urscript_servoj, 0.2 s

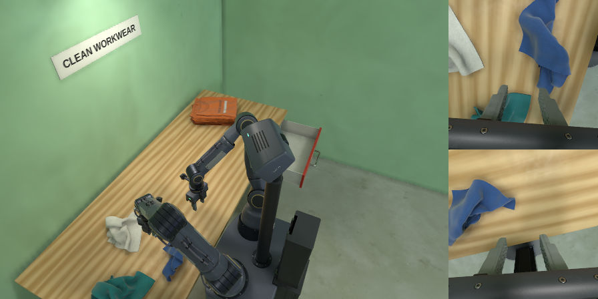R joints -8 22 19 122 -32 52 59, 343 -105 1016, 0 0 -100, -16 -99 0, 47. L joints -20 31 -5 104 -21 53 -59, 443 121 1013, 0 0 -100, -100 -3 0, 45. Torso joints 580. Base. Camera -151 623 2184, 32 -66 -68, -90 -43 -1
servoj([-0.1471, 0.3756, 0.3271, 2.1270, -0.5597, 0.9043, 1.0325]) # right
rq_move(145) # right
servoj([-0.3511, 0.5388, -0.0853, 1.8068, -0.3711, 0.9260, -1.0234]) # left
rq_move(151) # left
set_torso([0.580])
set_base([0.000, 0.000, 0.0000])

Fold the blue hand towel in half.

servoj([-0.1564, 0.3919, 0.3258, 2.1168, -0.5642, 0.9007, 1.0445]) # right
servoj([-0.3481, 0.5436, -0.0804, 1.8050, -0.3733, 0.9247, -1.0374]) # left
